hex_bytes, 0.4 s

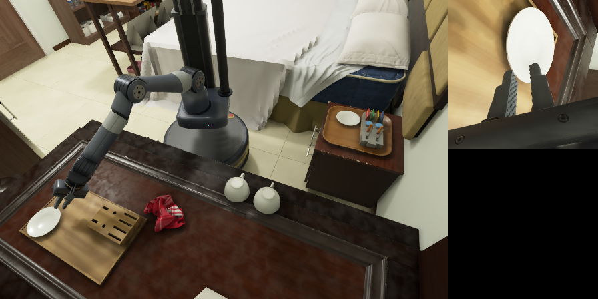R -721 804 448, -68 65 -35, -57 -76 -30, 18. Base. Camera 996, -6 75 65, 100 8 0

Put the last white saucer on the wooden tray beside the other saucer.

7FC7B4846800800800D61800800800
